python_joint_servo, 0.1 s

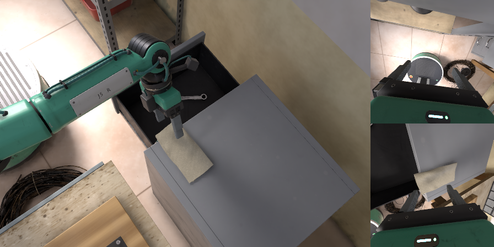R joints -18 110 12 89 80 -91 4, 485 -728 241, -9 -49 -87, 3 -87 49, 76. L joints 123 14 -91 90 -58 96 -103, 500 -27 385, 0 0 -100, 0 -100 0, 110. Torso joints 314. Camera 307 -957 1035, 25 25 -94, 80 -60 6
right.servo_j([-0.320, 1.918, 0.215, 1.548, 1.400, -1.592, 0.074])
right.gripper.move(0.076)
left.servo_j([2.139, 0.248, -1.592, 1.575, -1.018, 1.683, -1.790])
left.gripper.move(0.110)
torso.move(0.314)

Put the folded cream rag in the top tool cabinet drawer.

right.servo_j([-0.308, 1.953, 0.182, 1.690, 1.284, -1.599, 0.238])
